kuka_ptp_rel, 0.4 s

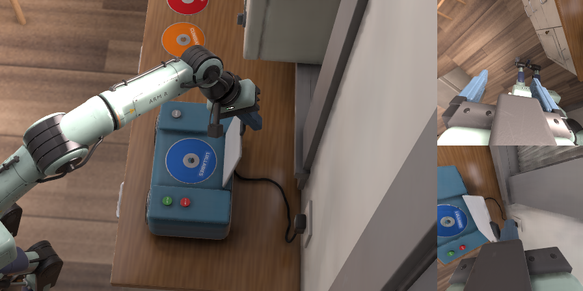R joints -3 29 -10 56 -36 61 -45, 544 -386 1034, 37 -37 -85, 60 -60 53, 0. L joints -11 -3 -2 86 -21 91 5, 300 267 1112, 0 0 -100, 0 -100 0, 94. Torso joints 280. Camera -53 -866 2348, 34 33 -88, 75 -66 4

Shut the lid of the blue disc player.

R: PTP_REL {A1 -4.03, A2 -5.38, A3 -1.49, A4 11.05, A5 -3.77, A6 -3.28, A7 6.18}
L: PTP_REL {A1 0.01, A2 -0.07, A3 -0.01, A4 0.06, A5 0.00, A6 -0.02, A7 -0.01}
